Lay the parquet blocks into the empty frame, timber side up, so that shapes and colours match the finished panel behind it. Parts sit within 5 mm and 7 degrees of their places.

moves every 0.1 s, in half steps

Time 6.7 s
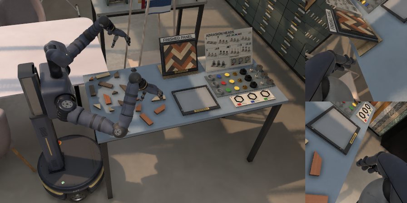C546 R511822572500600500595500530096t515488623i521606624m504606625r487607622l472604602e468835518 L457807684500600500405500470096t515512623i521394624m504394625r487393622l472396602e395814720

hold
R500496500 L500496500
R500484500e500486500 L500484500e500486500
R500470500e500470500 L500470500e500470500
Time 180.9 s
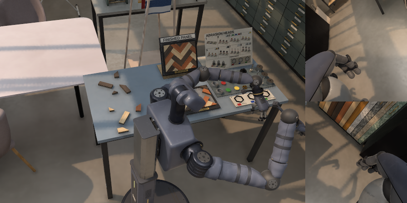C546 R687791487500600500591500541096t515488623i521606624m504606625r487607622l472604602e652804428 L673833554500600500452500588047t515484624i524422625m506422625r490459566l479460559e589789595

B540500501
L510508504 B550500500
B556500500
R502500502 B558500500
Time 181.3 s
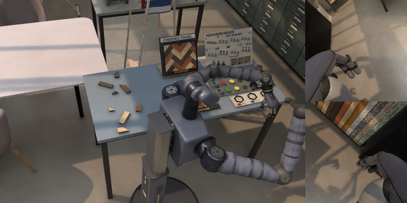C546 R706791495500600500591500541096t515488623i521606624m504606625r487607622l472604602e670804436 L693833562500600500452500588047t515484624i524422625m506422625r490459566l479460559e607789604

B557500500
B552500500
B543500500
B531500500
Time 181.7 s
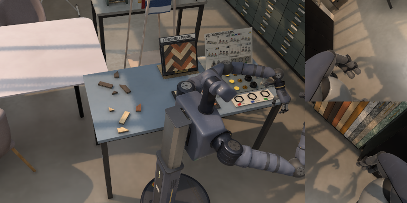C546 R727792505500600500591500541096t515488623i521606624m504606625r487607622l472604602e690804446 L713834572500600500452500588047t515484624i524422625m506422625r490459566l479460559e627789613

B517500500
B505500503
B500500512
B499500524
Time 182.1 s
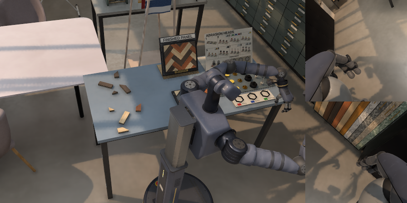C546 R730791508500600500591500542096t515488623i521606624m504606625r487607622l472604602e695804449 L715833575500600500451500587047t515484624i524422625m506422625r490459566l479460559e630789615

R500500504 B500500538
R504504510 L504504508 B500500550
L500502508 B500500559
R496498504 B500500567
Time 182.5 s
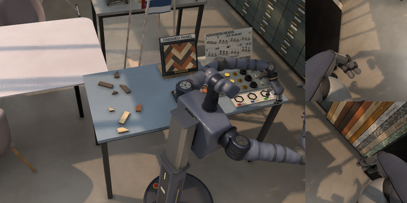C546 R729792530500600500584500554096t515488623i521606624m504606625r487607622l472604602e701804466 L705834594500600500439500579047t515484624i524422625m506422625r490459566l479460559e614789622

B500500573
B500500577
B500500577
L500502502 B500500577
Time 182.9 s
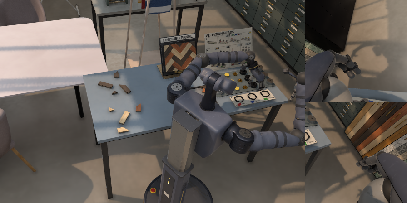C546 R719791564500600500570500571096t515488623i521606624m504606625r487607622l472604602e707804495 L682833621500600500423500564047t515484624i524422625m506422625r490459566l479460559e587789628

L498500500 B500500574
B500500568
B500500560
B500500551
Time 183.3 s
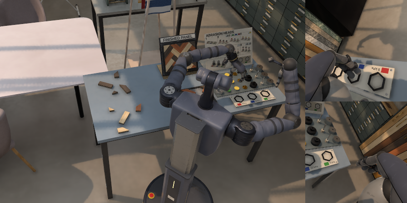C546 R704791592500600500554500584096t515488623i521606624m504606625r487607622l472604602e706804523 L655833640500600500412500547047t515484624i524422625m506422625r490459566l479460559e562789629

L504500498 B500500541
B500500528
R502500496 L504500496 B500500515
R504500494
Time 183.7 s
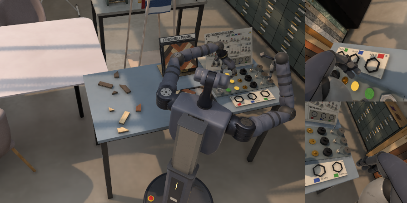C546 R695791604500600500546500589096t515488623i521606624m504606625r487607622l472604602e704804535 L643833647500600500408501539047t515484624i524422625m506422625r490459566l479460559e551789627

hold
hold
hold
hold
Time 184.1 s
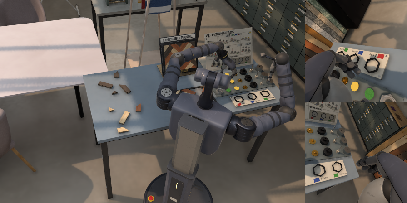C546 R696791603500600500546500589096t515488623i521606624m504606625r487607622l472604602e704804534 L644833647500600500408500539047t515484624i524422625m506422625r490459566l479460559e551789627

L490502500500496500500
L478504500500492500500
L456506503500484500500
L434510505500478500500
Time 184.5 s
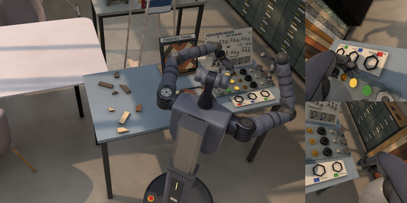C546 R696791603500600500546500589096t515488623i521606624m504606625r487607622l472604602e704804534 L639834647500600500406500533047t515484624i524422625m506422625r490459566l479460559e544789628

L408514505500474500500e390494508
L388520508500474500500e376492500
L378522508500474500500
L376520506498474500500
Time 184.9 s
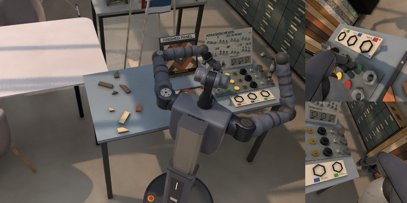C546 R696791603500600500546500589096t515488623i521606624m504606625r487607622l472604602e704804534 L617838649500600501401500514047t515484624i524422625m506422625r490459566l479460559e519789628

L376522506498476500500
L376522508500476500500e385506462
L378522508500474500500e391506454
L378520508498474502500e395510445
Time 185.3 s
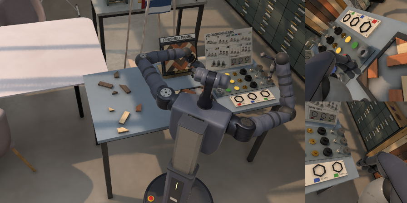C546 R696791603500600500546500589096t515488623i521606624m504606625r487607622l472604602e704804534 L591843650501600501400501495047t515484624i524422625m506422625r490459566l479460559e493790620

L376522506498476502500e403514439
L376522508500476502500e409512433
L378522508500474500500
L378522508500474500500
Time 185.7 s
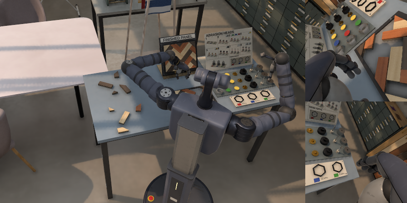C546 R696791603500600500546500589096t515488623i521606624m504606625r487607622l472604602e704804534 L564847651501600500403501477047t515484624i524422625m506422625r490459566l479460559e473793605

L376522508500474502500
L376522508498476502500
L378522508498476500500
L378522508500474500500
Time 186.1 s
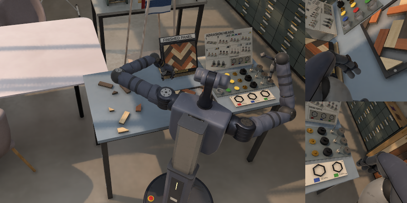C546 R696791603500600500546500589096t515488623i521606624m504606625r487607622l472604602e704804534 L538852653501600500409500459047t515484624i524422625m506422625r490459566l479460559e460797588

L376522508500474502500
L376520508500474502500e471510430
L378522508500476500500e477512438
L378522508500476500500e481510444
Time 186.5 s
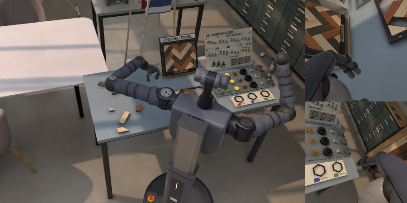C546 R696791603500600500546500589096t515488623i521606624m504606625r487607622l472604602e704804534 L512857654500600500418500443047t515484624i524422625m506422625r490459566l479460559e453799573

L378522508500474500500e485506450
L376522506500474502500e489506460
L378522506500474502500e491504464
L378522508500474500500e496510478
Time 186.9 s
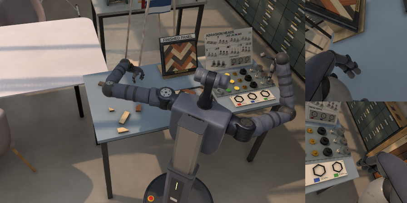C546 R696791603500600500546500589096t515488623i521606624m504606625r487607622l472604602e704804534 L485862656500600500430500428047t515484624i524422625m506422625r490459566l479460559e451800564

L378522508500474500500
L376520508500474502500
L376516508500476502500
L378510508500476502500
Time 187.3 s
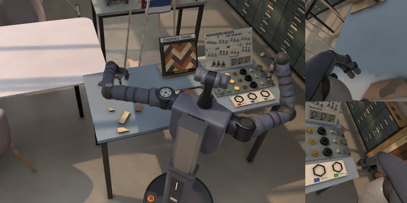C546 R696791603500600500546500589096t515488623i521606624m504606625r487607622l472604602e704804534 L459866657501600500445500416047t515484624i524422625m506422625r490459566l479460559e451802562

L384508508500474502500
L392508508500474500500
L410512505500476500500
L430518503500480502500
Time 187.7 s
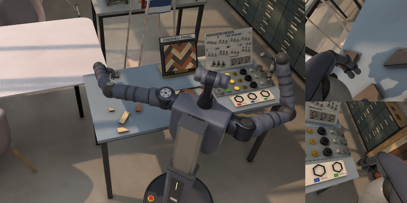C546 R696791603500600500546500589096t515488623i521606624m504606625r487607622l472604602e704804534 L436868658501600500461500408047t515484624i524422625m506422625r490459566l479460559e452802566

L456520505500486502500
L474518502500490502500
L490510502
L496504500
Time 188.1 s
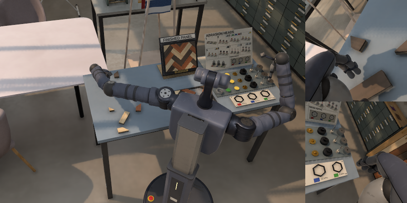C546 R696791603500600500546500589096t515488623i521606624m504606625r487607622l472604602e704804534 L429871659500600500469500405047t515484624i524422625m506422625r490459566l479460559e452803569

hold
hold
L498512496
L498526494500498500500
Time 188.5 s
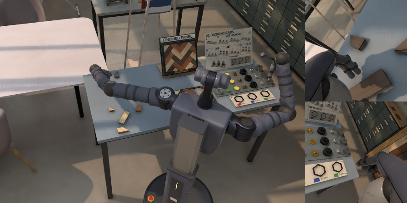C546 R696791603500600500546500589096t515488623i521606624m504606625r487607622l472604602e704804534 L429873659500600500469500405047t515484624i524422625m506422625r490459566l479460559e452803569

L498526496
L498516500
L500508500
hold
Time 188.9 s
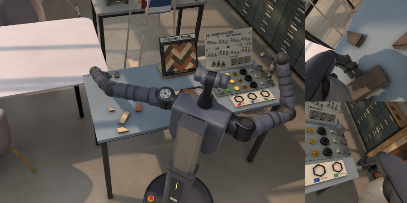C546 R696791603500600500546500589096t515488623i521606624m504606625r487607622l472604602e704804534 L429877658500600500469500405047t515484624i524422625m506422625r490459566l479460559e453804570

hold
hold
Lt500495500i500505500m500505500
hold
Li500505500m500505500
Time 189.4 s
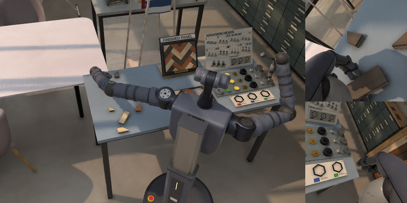C546 R696791603500600500546500589096t515488623i521606624m504606625r487607622l472604602e704804534 L429877658500600500469500405039t515480624i524426625m506426625r490459566l479460559e453804570

Lt500496500i500505500m500505500
Lt500496500i500505500m500505500
Li500505500m500505500
Lt500501500i500501500m500502500
Lt500494499i500502499m500503499
Lt501487497i499505499m500505498r500500497l500500498
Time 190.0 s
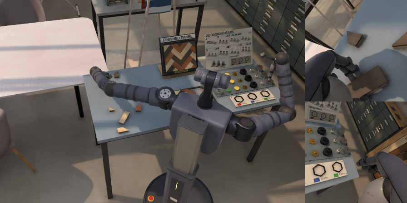C546 R696791603500600500546500589096t515488623i521606624m504606625r487607622l472604602e704804534 L429877658500600500469500405033t515478624i524431625m506431626r490459566l479460559e453804570

Lt501481496i499507498m500507497
L500494500t501483496i499508498m500507497r500500497l501500497
L500486500t501483496i499509498m500509497r500500497
L506474498500502500500l501500498
